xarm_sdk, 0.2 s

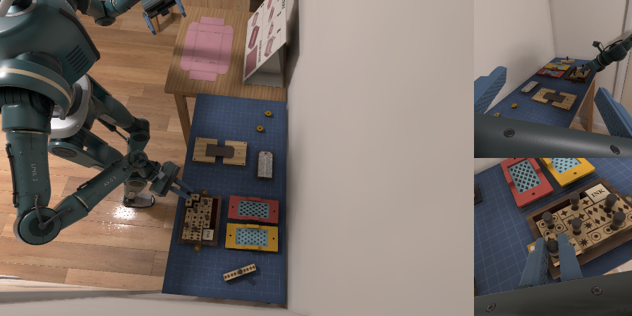R 408 -386 82, 71 -36 -60, -45 -89 0, 14. L 374 155 332, 34 -94 -7, -89 -29 -34, 110. Base. Camera 503 -697 1016, 8 42 -90, 99 -9 5
right.set_servo_cartesian([407.9, -385.5, 81.8, 179.9, -52.8, -26.8])
right.set_gripper_position(112)
left.set_servo_cartesian([373.5, 154.6, 331.9, -101.6, -69.8, -149.4])
left.set_gripper_position(850)
base.move(0.0, 0.0, 0.0)

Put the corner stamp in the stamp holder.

right.set_servo_cartesian([410.6, -387.2, 78.8, 179.9, -52.8, -26.8])
right.set_gripper_position(72)
base.move(0.0, -0.1, 0.0)
